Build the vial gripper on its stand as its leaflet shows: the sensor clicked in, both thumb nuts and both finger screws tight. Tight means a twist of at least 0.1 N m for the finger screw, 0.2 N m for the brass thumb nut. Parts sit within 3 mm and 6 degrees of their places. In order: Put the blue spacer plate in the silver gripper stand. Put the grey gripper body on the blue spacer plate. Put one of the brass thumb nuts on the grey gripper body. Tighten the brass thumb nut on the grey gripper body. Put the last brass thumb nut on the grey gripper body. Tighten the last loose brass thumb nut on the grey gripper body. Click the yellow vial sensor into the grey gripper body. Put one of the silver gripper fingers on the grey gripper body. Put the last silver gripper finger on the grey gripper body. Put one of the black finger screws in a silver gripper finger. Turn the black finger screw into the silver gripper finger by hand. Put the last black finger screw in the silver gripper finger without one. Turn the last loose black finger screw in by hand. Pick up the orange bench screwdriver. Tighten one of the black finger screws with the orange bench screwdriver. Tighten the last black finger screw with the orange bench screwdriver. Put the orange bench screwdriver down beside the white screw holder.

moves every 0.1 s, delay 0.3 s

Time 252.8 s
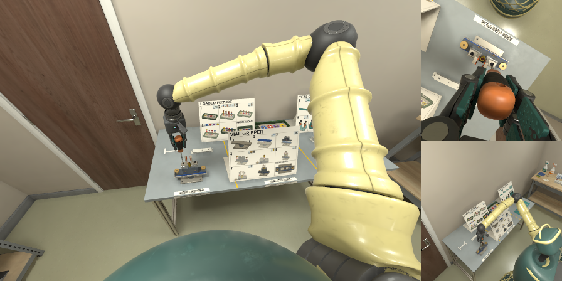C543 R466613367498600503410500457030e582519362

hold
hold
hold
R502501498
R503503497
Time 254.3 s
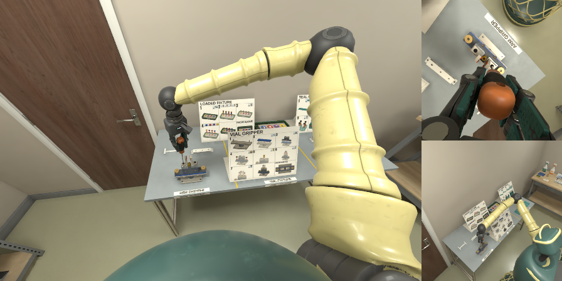C543 R467614367498600502417500444030e583520363

R500505501500536501500
R499505501500536501500
R499505501500536501500
R499505501500536501500
R500505501500536501500
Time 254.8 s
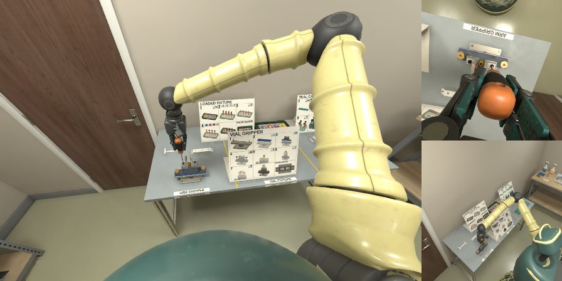C543 R467614367498600502400498500030e580513360

R500505501500536501500
R500505501500533501500
R499500501500489499500
hold
R500500501
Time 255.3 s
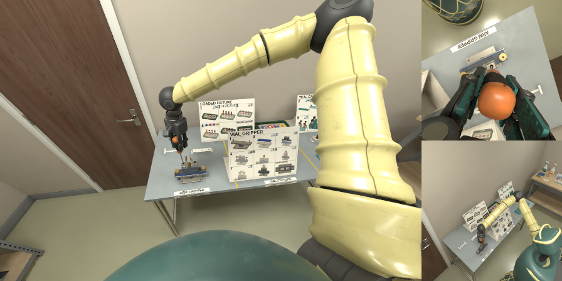C543 R467614367497600502421497561030e576504355

hold
hold
R500501500501503500500
R500503500500510500500
R500504500500515500500
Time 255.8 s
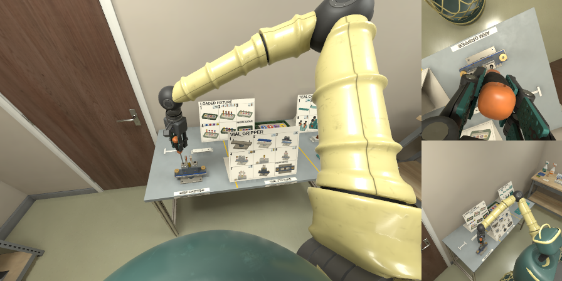C543 R466614367498600501415497553030e575504355

R499505500500515500500
R499505500500511500500
hold
hold
hold
